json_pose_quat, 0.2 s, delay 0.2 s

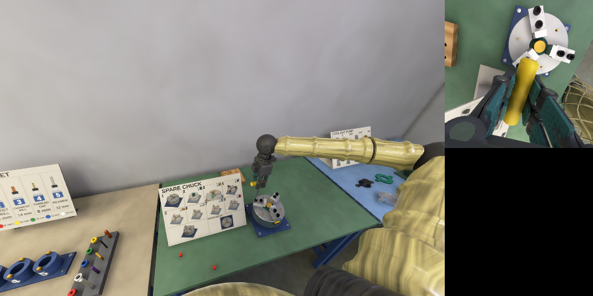R 533 -411 265, -1 0 -100, -99 12 1, 20. Base. Camera 131 -36 834, 76 -33 -57, -40 -92 0
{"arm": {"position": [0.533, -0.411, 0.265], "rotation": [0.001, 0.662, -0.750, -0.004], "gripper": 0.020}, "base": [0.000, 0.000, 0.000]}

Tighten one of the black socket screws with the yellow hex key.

{"arm": {"position": [0.532, -0.411, 0.264], "rotation": [-0.001, 0.908, -0.419, -0.001], "gripper": 0.000}}
